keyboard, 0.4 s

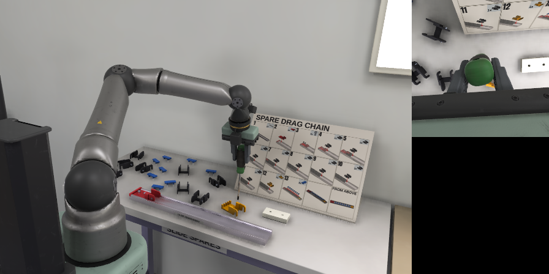R 129 443 1083, 11 97 21, 88 1 -48, 33. Base. Camera 603, 1 32 95, 100 -2 0

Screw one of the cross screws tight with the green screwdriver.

> a1 r1 k6 j3 x3
